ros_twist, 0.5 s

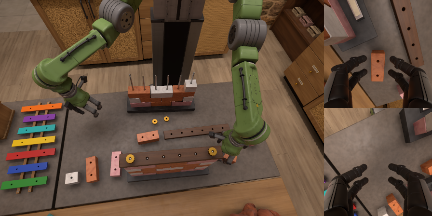R 386 -419 108, -2 14 -99, 32 94 13, 48, tips 18 -32 147, 18 32 146, -18 33 147, -18 -32 147. L 578 142 71, -1 0 -100, -93 37 0, 52, tips 18 34 147, 18 -34 147, -18 -34 147, -18 34 147. Base. Camera 752 -138 782, -48 5 -88, 5 100 2

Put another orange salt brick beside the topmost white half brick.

right_twist: {linear: {x: 0.000, y: 0.000, z: 0.000}, angular: {x: 0.00, y: 0.00, z: 0.00}}
right_gripper: {position: 0.048}
right_thumb: {thumb_x: 0.000, thumb_y: 0.000, thumb_z: 0.000}
right_index: {index_x: 0.000, index_y: 0.000, index_z: 0.000}
right_middle: {middle_x: 0.000, middle_y: 0.000, middle_z: 0.000}
right_ring: {ring_x: 0.000, ring_y: 0.000, ring_z: 0.000}
left_twist: {linear: {x: 0.000, y: 0.001, z: -0.031}, angular: {x: 0.01, y: -0.01, z: -0.01}}
left_gripper: {position: 0.052}
left_thumb: {thumb_x: 0.000, thumb_y: 0.000, thumb_z: 0.000}
left_index: {index_x: 0.000, index_y: 0.000, index_z: 0.000}
left_middle: {middle_x: 0.000, middle_y: 0.000, middle_z: 0.000}
left_ring: {ring_x: 0.000, ring_y: 0.000, ring_z: 0.000}
cmd_vel: {linear: {x: 0.000, y: 0.000}, angular: {z: 0.000}}
